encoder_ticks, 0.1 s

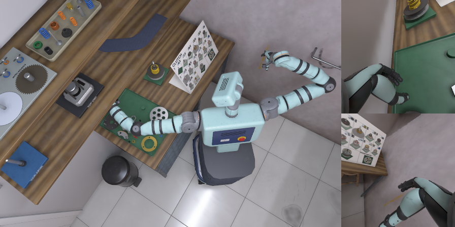R joints 83 103 -25 135 134 -108 95, 395 -266 1096, 0 0 -100, 100 0 0, 81, tips 13 -10 103, 18 89 104, 3 89 105. L joints -8 83 36 59 123 -105 -1, 321 715 879, -34 -7 -94, -94 -1 34, 28, tips 13 -19 105, 20 -60 106, 5 -59 105. Torso joints 158. Base. Camera -341 274 2351, 35 5 -93, -9 -99 -8
2997,3223,1767,3581,3576,817,3132,81,13,-10,103,18,89,104,3,89,105,1955,2988,2462,2721,3448,849,2031,28,13,-19,105,20,-60,106,5,-59,105,158,0,0,2048

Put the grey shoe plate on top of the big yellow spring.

2998,3223,1766,3581,3576,816,3133,81,13,-10,103,18,89,104,3,89,105,2012,3008,2419,2594,3428,805,1896,29,13,-18,105,20,-59,105,5,-59,105,158,0,0,2048
